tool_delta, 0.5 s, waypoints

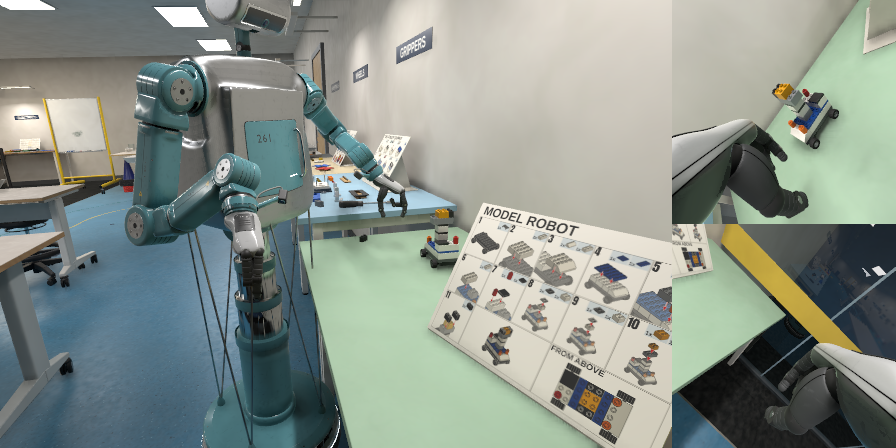R -157 291 639, 0 100 0, 22 -1 -98, 15, tips 15 26 124, 15 68 125, 7 44 74. L 179 320 1260, 1 100 0, -98 1 19, 32, tips 15 -14 124, 15 -79 126, 6 -43 74. Base. Camera 458, -1 27 96, 100 4 0

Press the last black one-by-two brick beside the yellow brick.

R500500500500500500499t500500500i500500500m500500500 L431564551500500432501t501500500i501500500m500500499
